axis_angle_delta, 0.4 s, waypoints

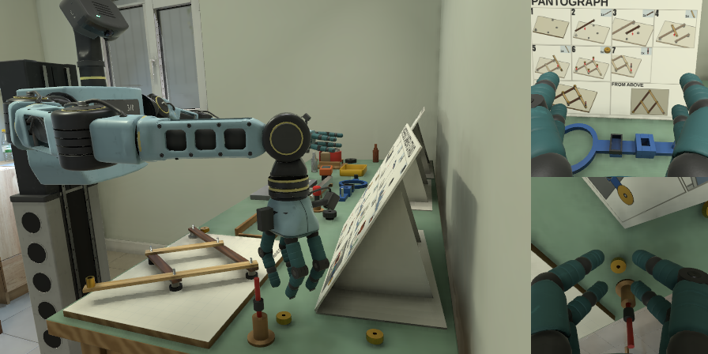R 611 -360 53, 0 0 -100, 70 -72 0, 26, tips 19 -22 131, 19 20 130, -19 20 131, -19 -21 130. L 646 464 165, 98 -14 -13, -14 -99 0, 112, tips 19 66 131, 19 -66 131, -19 -66 131, -19 66 131. Base. Camera 701 -894 326, -22 95 -20, 98 21 -5

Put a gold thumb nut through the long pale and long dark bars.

right position: 0.0 0.0 -3.1; rotation: 0.12 -0.98 0.16 0.3; gripper: 3.0; thumb: 0.0 -0.1 0.0; index: 0.0 0.3 0.1; middle: 0.0 0.3 0.1; ring: 0.0 -0.3 0.1
left position: 0.0 0.0 0.0
